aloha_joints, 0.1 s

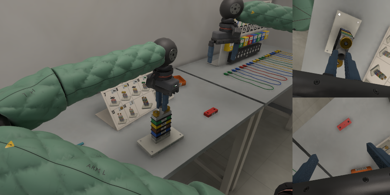R joints 117 33 -88 102 -64 101 -108, 683 -51 282, 0 0 -100, 0 100 0, 110. L joints 138 63 -115 130 117 -91 2, 539 283 177, 0 0 -100, 87 50 0, 16. Torso joints 478. Camera -14 489 561, 83 -22 -51, -26 -96 -2
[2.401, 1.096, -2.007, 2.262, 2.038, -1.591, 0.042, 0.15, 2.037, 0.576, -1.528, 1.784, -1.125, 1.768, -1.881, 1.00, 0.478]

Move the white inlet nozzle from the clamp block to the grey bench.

[2.396, 1.096, -1.971, 2.246, 2.058, -1.620, -0.098, 0.00, 2.037, 0.576, -1.528, 1.784, -1.125, 1.768, -1.881, 1.00, 0.478]
